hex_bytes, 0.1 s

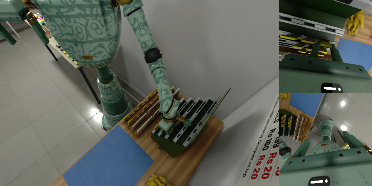R -389 244 400, 0 100 0, -100 0 3, 110. L 146 688 234, 17 97 -17, -69 0 -72, 35. Base. Camera 959, -3 82 57, 100 3 0

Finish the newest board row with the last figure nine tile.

8008008008008008000008008008008008008008E9800800800
